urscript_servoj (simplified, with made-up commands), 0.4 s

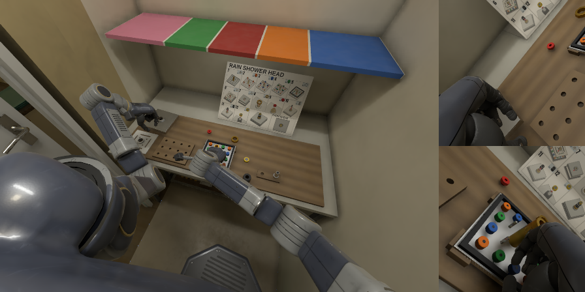R joints -35 44 -48 57 -6 -76 68, 451 206 44, 4 -5 -100, 99 16 3, 6, tips 18 32 106, 18 62 107, 6 43 74, -10 40 66, -21 39 60. L joints 41 40 16 79 25 -102 -60, 460 501 159, 0 -1 -100, -97 26 0, 13, tips 16 -27 124, 15 -67 126, 6 -43 74, -10 -40 66, -21 -39 60. Torso joints 656. Camera 102 32 689, 56 23 -80, 39 -92 0
right: servoj([-0.6044, 0.7752, -0.8427, 0.9883, -0.0976, -1.3308, 1.1807])
right: rq_move(239)
right: set_thumb([0.018, 0.032, 0.106])
right: set_index([0.018, 0.062, 0.107])
right: set_middle([0.006, 0.043, 0.074])
right: set_ring([-0.010, 0.040, 0.066])
right: set_little([-0.021, 0.039, 0.060])
left: servoj([0.7095, 0.6984, 0.2759, 1.3707, 0.4344, -1.7789, -1.0538])
left: rq_move(222)
left: set_thumb([0.016, -0.027, 0.124])
left: set_index([0.015, -0.067, 0.126])
left: set_middle([0.006, -0.043, 0.074])
left: set_ring([-0.010, -0.040, 0.066])
left: set_little([-0.021, -0.039, 0.060])
set_torso([0.656])

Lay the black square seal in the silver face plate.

right: servoj([-0.6082, 0.7679, -0.8436, 1.0103, -0.1016, -1.3514, 1.1858])
right: set_ring([-0.010, 0.040, 0.065])
left: set_index([0.015, -0.066, 0.125])
left: set_middle([0.007, -0.044, 0.075])
left: set_little([-0.021, -0.039, 0.059])
